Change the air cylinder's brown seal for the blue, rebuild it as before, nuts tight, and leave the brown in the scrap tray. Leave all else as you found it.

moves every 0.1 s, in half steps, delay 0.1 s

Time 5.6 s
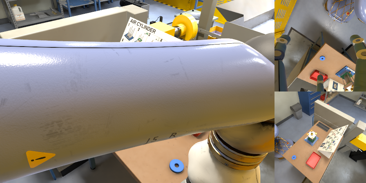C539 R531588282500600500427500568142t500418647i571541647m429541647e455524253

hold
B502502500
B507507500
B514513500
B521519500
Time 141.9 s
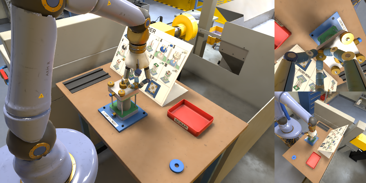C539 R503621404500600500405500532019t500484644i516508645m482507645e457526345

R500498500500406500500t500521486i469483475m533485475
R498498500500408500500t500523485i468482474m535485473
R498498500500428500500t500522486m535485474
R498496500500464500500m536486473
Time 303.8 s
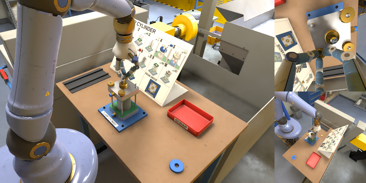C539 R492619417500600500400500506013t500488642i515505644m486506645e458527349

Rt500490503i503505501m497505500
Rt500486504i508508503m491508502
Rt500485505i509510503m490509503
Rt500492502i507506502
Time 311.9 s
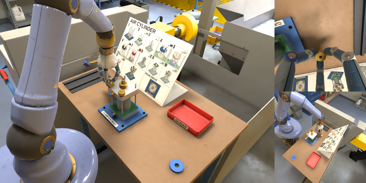C539 R471643435499600500507500600022t500482646i517509647m483509646e456536369

R502528498t500508497i489495495m511494495
R500526500t500509496i487494494m513493493
R500524500
R500522500
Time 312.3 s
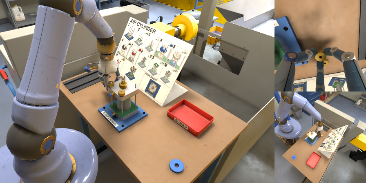C539 R471650435499600500507500600021t500482646i517509646m483509646e457538372

R500520498i488494494m512493494
R500520500
R500518500
R500514500
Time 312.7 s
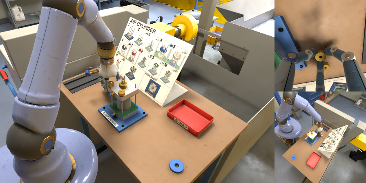C539 R471654435499600500507500600021t500482646i517509646m483509646e458539374

R500512500
hold
hold
hold
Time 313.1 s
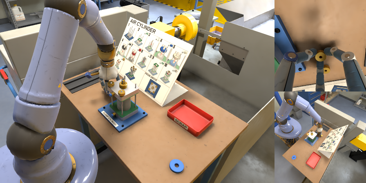C539 R471656435500600500507500600021t500482646i517509646m483509646e458540375

R500502500
R500506500
R500508500
R500508500
R500508500
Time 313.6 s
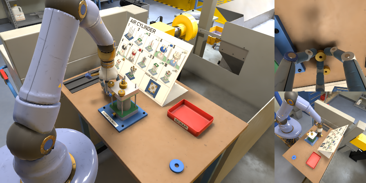C539 R471657435499600500507500600021t500482646i517509646m483509646e459541376

R500506500
R500506500
R500506498
R502504498
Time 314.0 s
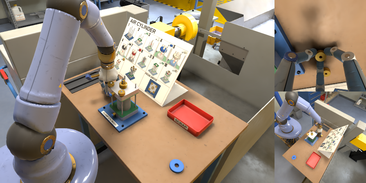C539 R471659435500600500507500600021t500482646i517509646m483509646e459541376

R500498500i486494493m514493493
hold
R500500500
hold
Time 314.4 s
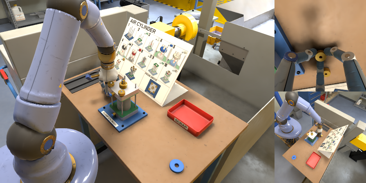C539 R471659435499600500507500600021t500483646i517509646m483510646e459541376

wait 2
Rt500505497i492496496m508495496
Rt500501500i498499500m502499500
Rt500499500i501500500m499500500
R500500498t500499500i501501500m499501500
Rt500498500i501501500m498501500
Rt500498500i502501500m498501500
Rt500492500i507504500m494504500
Ri509506500
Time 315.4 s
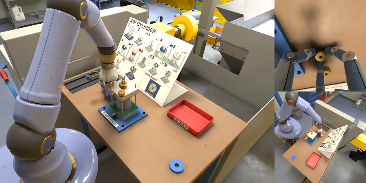C539 R471659435499600500507500600027t500479646i519510646m480511646e459541376

Rt500494500
Rt500497501i506504500
Ri504503500
Ri502502500
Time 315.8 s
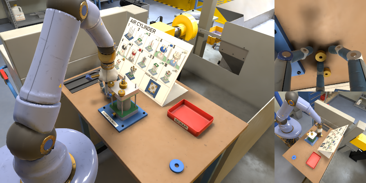C539 R471659435500600500507500600043t500472646i527516646m476514646e459541376

Ri498499500
Rt500499500i497498500
Ri497498500
R500496500
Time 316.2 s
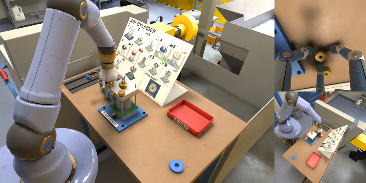C539 R471659435500600500507500600042t500471647i527516646m476514646e459541376

R500486500
R500476500
R500468500
R500464500
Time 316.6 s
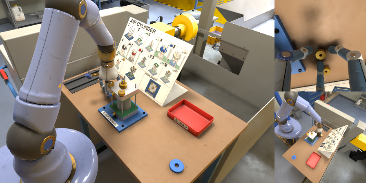C539 R471655435500600500507500600042t500471647i526515646m476514646e458539374

R500460500
R502454500
R502448500
R502444500
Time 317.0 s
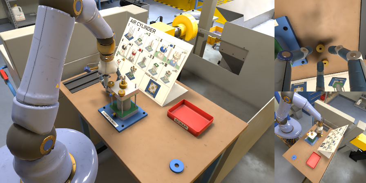C539 R471646435500600500507500600042t500471647i526515646m476514646e456536369

R502442500
R500440500
R500440502
R502440502
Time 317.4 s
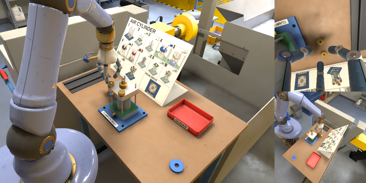C539 R472633435500600500507500600042t500471647i526515646m476514646e454532364

R502438498
R501436494
R501436490
R504442482
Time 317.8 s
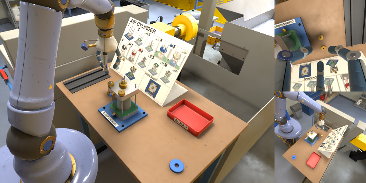C539 R472619434500600500507500600042t500471647i526515646m476514646e452529359

R508456465
R511474449
R512488443
R512496441
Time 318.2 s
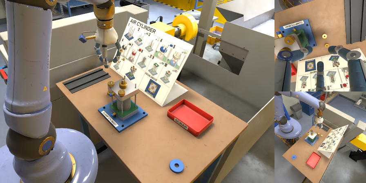C539 R474610425500600501507499600042t500471647i526515646m476514646e449526349

R514500441
R514502443
R514504445
R513510453
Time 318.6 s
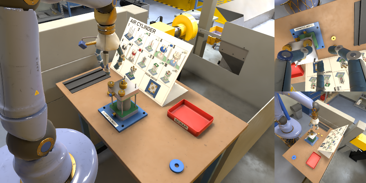C539 R476611413500600501507499600042t500471647i526515646m476514646e445523340

R510522467
R506532481
R503536492
R500534498
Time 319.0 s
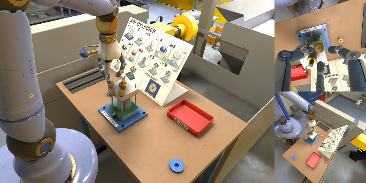C539 R478616406499600500507500600042t500471647i526515646m476514646e445523339

R500528500
R500520500
R500510498
hold
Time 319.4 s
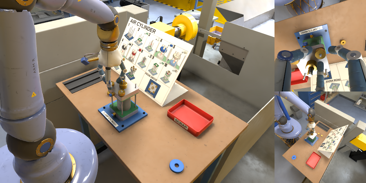C539 R478622406499600500507500600042t500471647i526515646m476514646e446523341

R500500500
hold
Rt500504500i497498500m503498500
Rt500510500i492495500m508495500
Rt500507498i491495497m508495497
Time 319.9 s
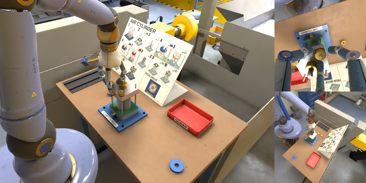C539 R478622406500600500507500600035t500475647i523513647m478513646e446523341

Rt500501500i499500500m500500501
Rt500503501i498499501m502499501
Rt500508497i490494496m509495496
Rt500523488i472483482m528484482
